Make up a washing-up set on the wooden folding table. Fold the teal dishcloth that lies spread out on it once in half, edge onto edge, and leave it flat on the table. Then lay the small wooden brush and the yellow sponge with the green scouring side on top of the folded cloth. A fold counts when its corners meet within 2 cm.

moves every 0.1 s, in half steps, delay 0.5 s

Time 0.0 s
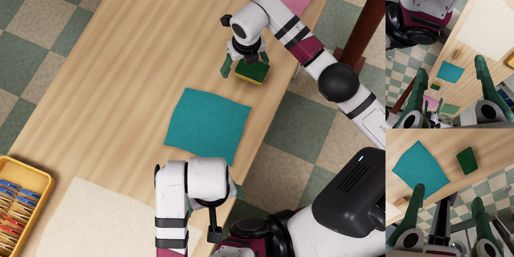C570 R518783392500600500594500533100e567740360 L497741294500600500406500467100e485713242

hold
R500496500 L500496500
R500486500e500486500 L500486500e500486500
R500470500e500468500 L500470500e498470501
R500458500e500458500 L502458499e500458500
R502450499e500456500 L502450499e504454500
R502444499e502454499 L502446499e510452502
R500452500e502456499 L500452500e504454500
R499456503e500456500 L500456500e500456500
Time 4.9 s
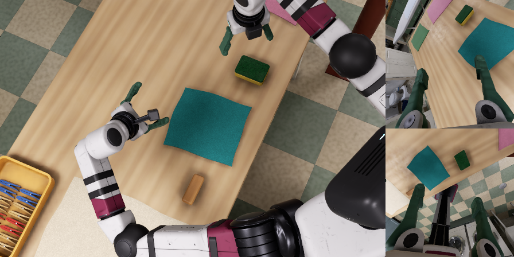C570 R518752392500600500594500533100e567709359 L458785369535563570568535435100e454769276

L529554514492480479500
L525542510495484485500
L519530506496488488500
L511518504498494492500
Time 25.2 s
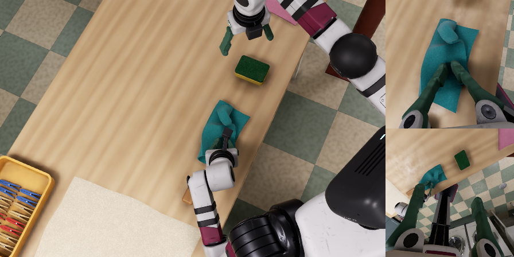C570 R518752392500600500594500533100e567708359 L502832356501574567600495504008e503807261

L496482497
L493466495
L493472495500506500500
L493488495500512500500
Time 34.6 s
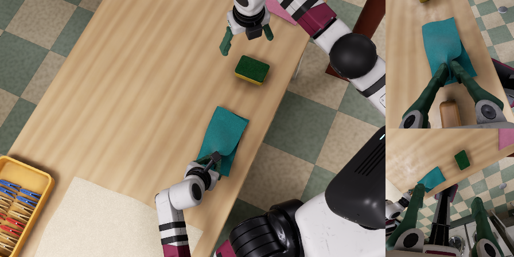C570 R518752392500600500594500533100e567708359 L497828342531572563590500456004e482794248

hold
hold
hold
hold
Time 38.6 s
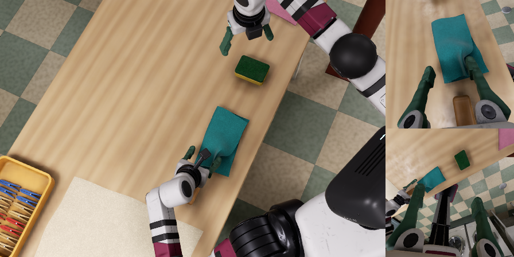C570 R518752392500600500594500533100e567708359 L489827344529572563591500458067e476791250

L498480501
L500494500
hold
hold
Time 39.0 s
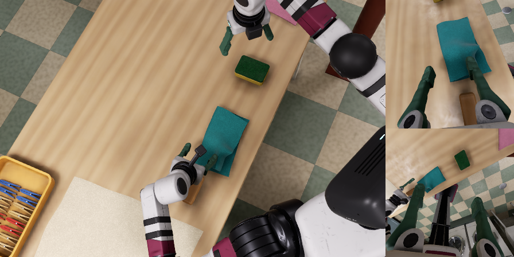C570 R518752392500600500594500533100e567708359 L487822345529572563591500458067e471787251

L521504510500500500487
L540510518500500500471
L551514522
L553514521500500500462
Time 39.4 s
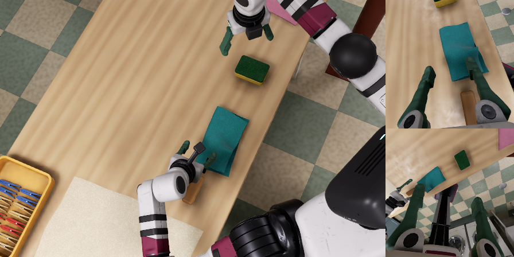C570 R518752392500600500594500533100e567708359 L486818345529572563591500458067e470785251

L544514516
L532516511
L521518505
L510518502497500499500
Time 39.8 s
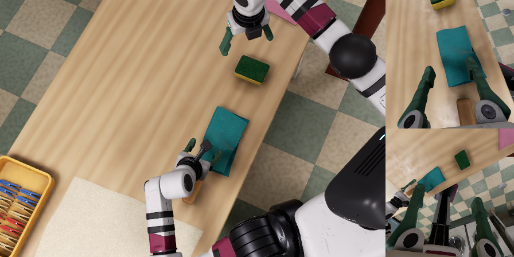C570 R518752392500600500594500533100e567708359 L494820348529572564591500458067e476792255

L504518500
L504518498
L504518498
L504518498
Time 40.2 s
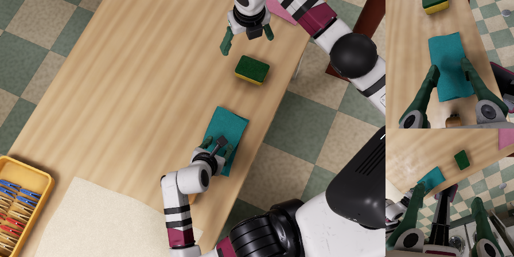C570 R518752392500600500594500533100e567708359 L501824351529572564591501458038e485799258

L504520498
L502516499
L502494499
L499470498
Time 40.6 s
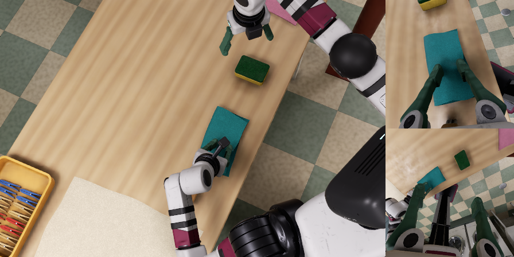C570 R518752392500600500594500533100e567708359 L502828351529572563591500458029e488801258

L499458498
L499454498
L500458500
L500470500
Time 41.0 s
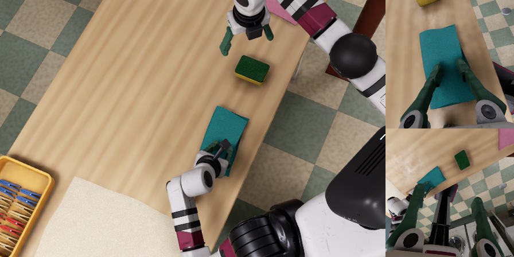C570 R518752392500600500594500533100e567708359 L503830351529572563591500458029e490801257

L500484500
hold
hold
hold
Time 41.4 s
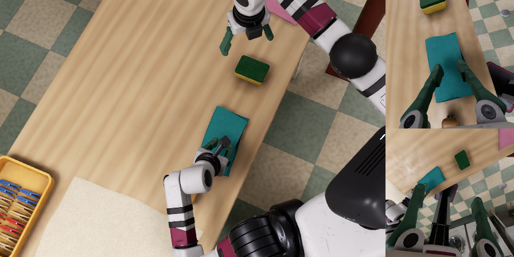C570 R518752392500600500594500533100e567708359 L502821350529572563591500458029e483798258

L508514516
L516528528
L518530527
L512526521
L509522513
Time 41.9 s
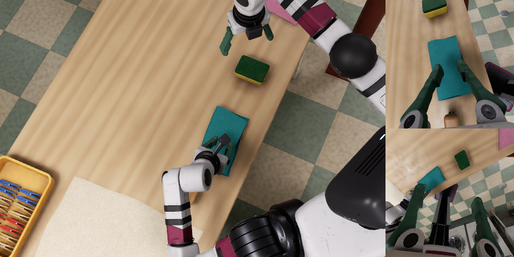C570 R518752392500600500594500533100e567708359 L502819350529572563591500458029e481797259

L505520506
L504518503
L503518501
L503518501
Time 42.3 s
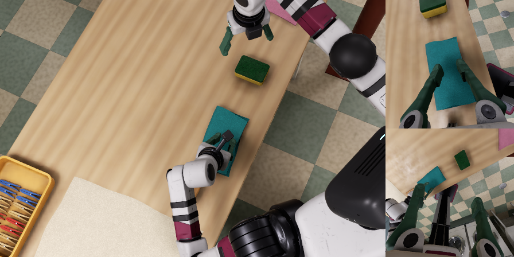C570 R518752392500600500594500533100e567708359 L505824356529572563591500458029e490802264

L504514503
L501496502
L499474498
L498460496
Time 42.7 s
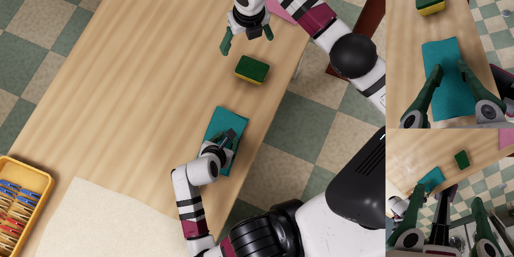C570 R518752392500600500594500533100e567708359 L506829357529572563591500458029e493804264

L498458496
L499464498
L501474497
L502486499
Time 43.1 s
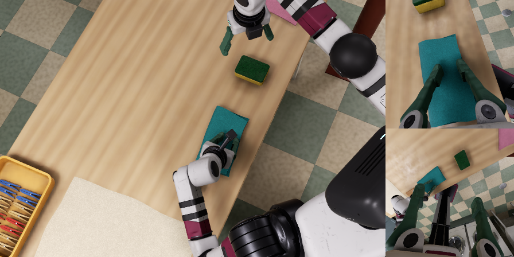C570 R518752392500600500594500533100e567708359 L507829358529572563591500458029e493804265

L500494500
hold
hold
L494504479502506499507
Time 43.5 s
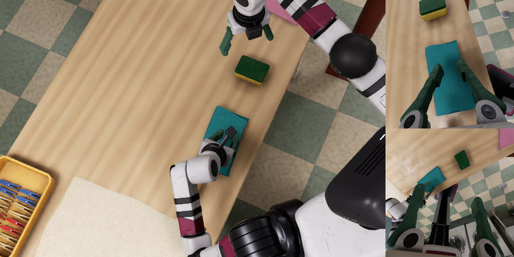C570 R518752392500600500594500533100e567708359 L506821357529572563591500459029e488802266

L485508456504510498520
L477508435504512496500
L471506418506512495534
L464498413506510495500
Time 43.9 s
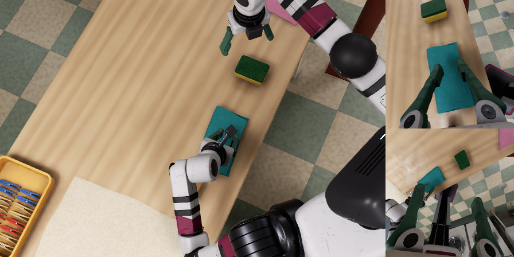C570 R518752392500600500594500533100e567708359 L506820357529572563591500458029e488802266

L457492414506506495523
L450488422
L444486427502496499500
L440486438501490502500
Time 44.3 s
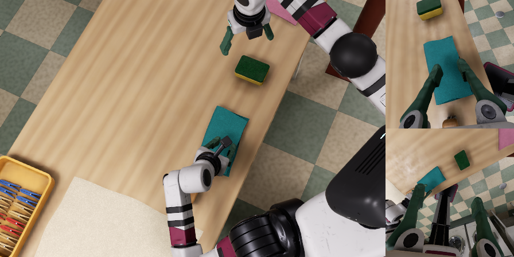C570 R518752393500600500594500533100e567708359 L503821346535570562587499452040e481794250

L439488448498488505500
L449492460496490506500
L463496476498492505500
L481498489
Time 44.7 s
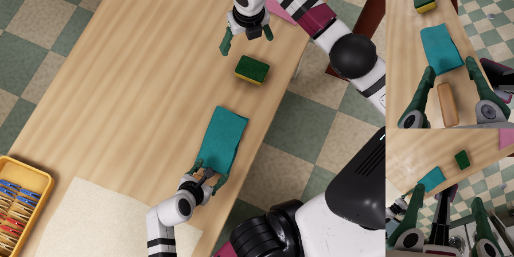C570 R518752392500600500594500533100e567708359 L492819328540567563586498448068e472774232

L494500496
L500500500500498500500
hold
hold
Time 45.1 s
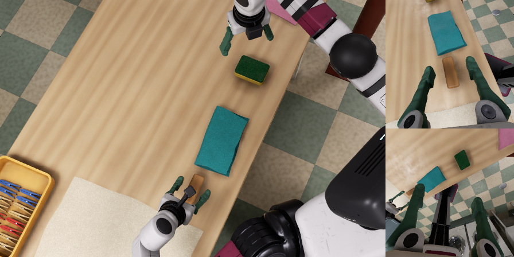C570 R518752392500600500594500533100e567708359 L480817317533569564589499455068e467757226

L506522508
L511546517
L511552522500498500500
L510548520
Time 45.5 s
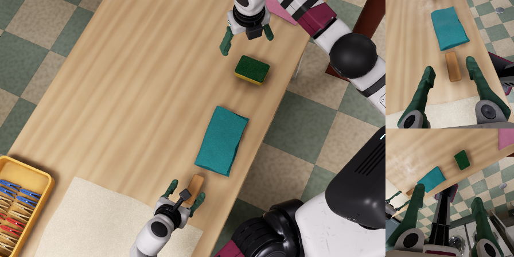C570 R518752392500600500594500533100e567708359 L479817316531569565590500456068e467756226

L510542515
L508536512
L505520506
L501506502
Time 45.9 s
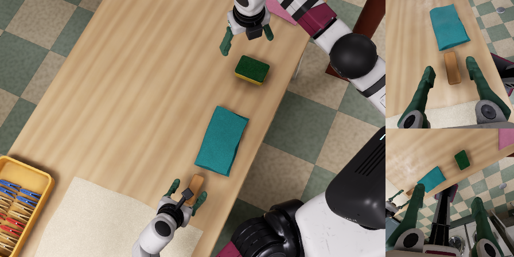C570 R518752392500600500594500533100e567708359 L480823319531569565590500457068e473770227

L500500500
L500500500499500498460
L500498500500500500460
L500498500500500500460
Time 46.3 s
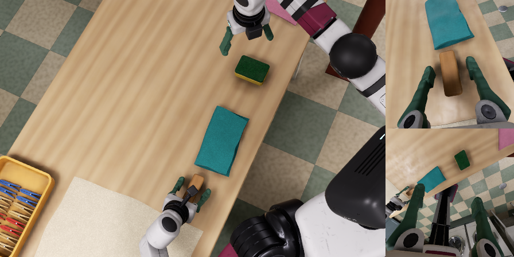C570 R518752392500600500594500533100e567708359 L482832322531569566590500457068e478779230

hold
hold
L500500500500500500463
hold
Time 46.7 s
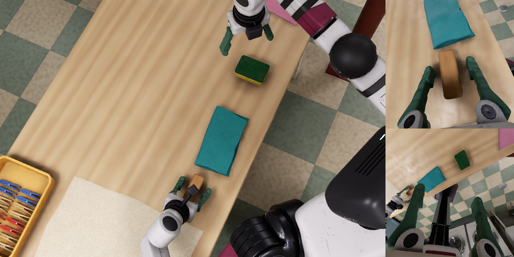C570 R518752392500600500594500533100e567708359 L482832322531569565590500457068e478779230

hold
hold
hold
hold
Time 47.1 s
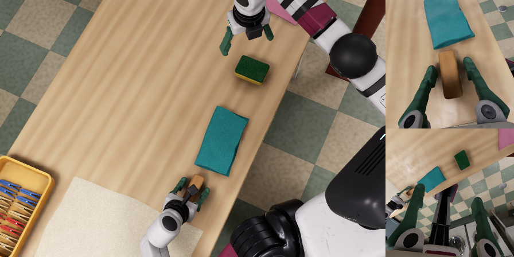C570 R518752392500600500594500533100e567708359 L482832322531569565590500457049e478779230

hold
L500498500
L500484500
L500466500
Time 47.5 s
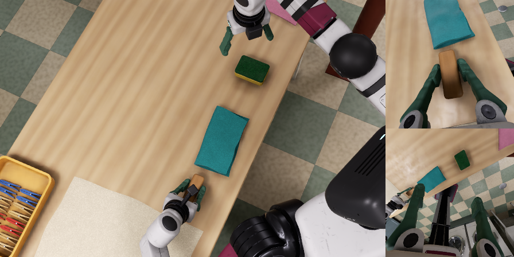C570 R518752392500600500594500533100e567708359 L482832322531569565590500457032e478779230

L500454500
L500448500
L503456501
L503468501
L501482502
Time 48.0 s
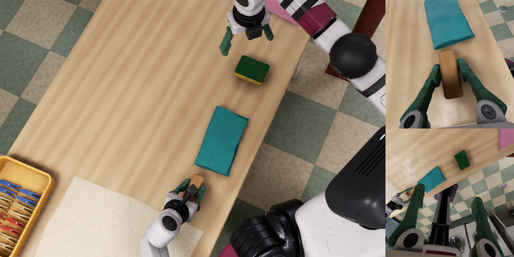C570 R518752392500600500594500533100e567708359 L482830322531569565590500457032e476776230

hold
hold
hold
L505500506501508502500
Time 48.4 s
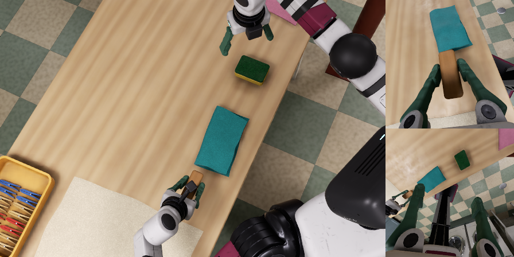C570 R518752392500600500594500533100e567708359 L482820322531570565590500457032e469766229

L512500514501518502500
L517500521500526500500
L521500525499530498500
L523498529497534499500
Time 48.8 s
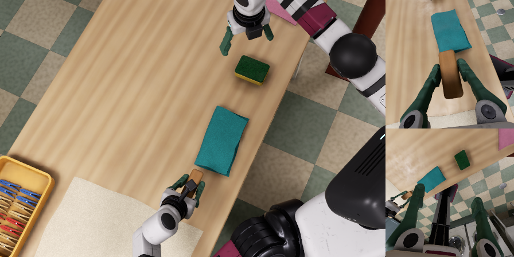C570 R518752392500600500594500533100e567708359 L482818323531569565590500457032e468765229

L524498531498534501500
L523500529500534500500
L525500528500536500500
L525500528500536500500
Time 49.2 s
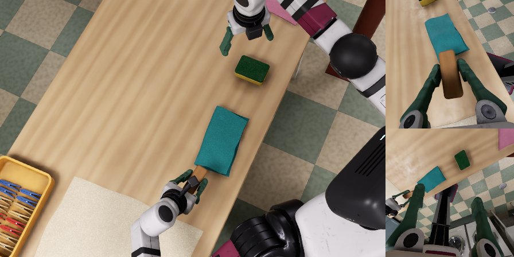C570 R518752392500600500594500533100e567708359 L486819327542569559581500442032e468773235

L523500529498536501500
L522500527498536501500
L522500527500534500500
L519502524500534500500
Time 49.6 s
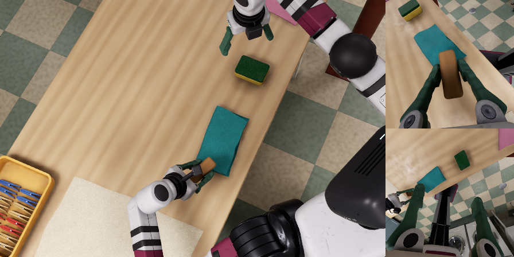C570 R518752392500600500594500533100e567708359 L491819333556569545563500422032e469783249

L517504521500534500500
L518508518500528500500
L516516519498520501500
L511530513
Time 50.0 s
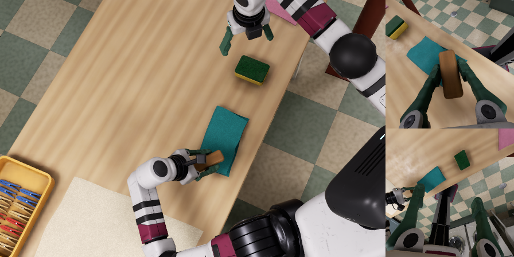C570 R518752392500600500594500533100e567708359 L496819339566569528539500408032e471790266

L504542504
L500536500
L500524500501500502525
L500512500
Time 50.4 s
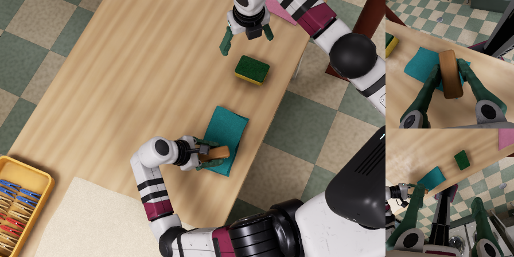C570 R518752392500600500594500533100e567708359 L500821344571569513519500402032e474794279

L500504500
hold
hold
hold
